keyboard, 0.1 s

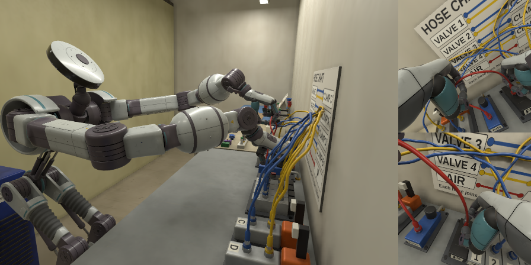R 297 338 911, 13 92 36, 95 -1 -32, 0, tips 24 43 133, 28 70 135, 8 56 78. L 304 201 1056, 24 97 -8, -91 25 32, 0, tips 24 -49 133, 29 -64 135, 9 -55 79. Base. Camera 433, 0 22 98, 100 -1 0

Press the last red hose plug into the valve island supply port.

R> f2 L> d2
